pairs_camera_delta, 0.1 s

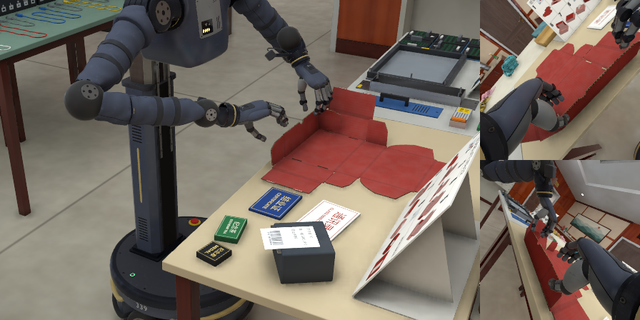R 86 -86 1748, 55 59 59, 70 -71 4, 50, tips 15 14 124, 21 79 126, 4 80 125, -12 80 121, -28 82 110. L 214 -153 1891, 3 91 42, -69 -28 66, 30, tips 15 -24 124, 21 -70 126, 4 -69 125, -12 -70 122, -28 -72 109. Base. Camera 1624, 1 -89 -46

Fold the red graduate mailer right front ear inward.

R: position x=-4 y=+11 z=-1 rotation rx=+1.3 ry=-3.7 rz=-6.9 grip=-1 thumb thumb_x=+0 thumb_y=+0 thumb_z=+0 index index_x=+0 index_y=+0 index_z=+0 middle middle_x=+0 middle_y=-1 middle_z=+0 ring ring_x=-1 ring_y=-1 ring_z=+0 little little_x=+0 little_y=+0 little_z=+0 | L: position x=-2 y=+22 z=+10 rotation rx=+0.9 ry=-0.8 rz=+0.0 grip=+1 thumb thumb_x=+0 thumb_y=+0 thumb_z=+0 index index_x=+0 index_y=+0 index_z=+0 middle middle_x=+0 middle_y=+0 middle_z=+0 ring ring_x=+0 ring_y=+0 ring_z=+0 little little_x=+0 little_y=+0 little_z=+0 | base forward=+0 left=+0 turn_left=+0.0
